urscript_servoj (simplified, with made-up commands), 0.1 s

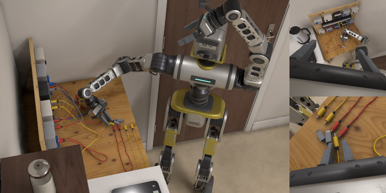R joints -40 43 45 94 94 -99 -106, 192 -450 21, 11 64 -76, 98 -18 -1, 24. L joints 155 1 -85 37 -22 93 -25, 273 -103 735, 4 -75 -67, -99 6 -12, 110. Torso joints 473. Base. Camera 1516 1 1646, -69 -14 -71, -24 97 5
right: servoj([-0.7055, 0.7419, 0.7806, 1.6389, 1.6426, -1.7325, -1.8463])
right: rq_move(200)
left: servoj([2.7062, 0.0150, -1.4904, 0.6525, -0.3826, 1.6161, -0.4315])
left: rq_move(0)
set_torso([0.473])
set_base([0.000, 0.000, 0.0000])

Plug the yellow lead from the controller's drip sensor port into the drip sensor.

right: servoj([-0.7116, 0.7296, 0.7796, 1.6614, 1.6370, -1.7256, -1.8371])
left: servoj([2.7063, 0.0158, -1.4902, 0.6539, -0.3825, 1.6155, -0.4314])
set_base([0.000, 0.000, 0.0001])
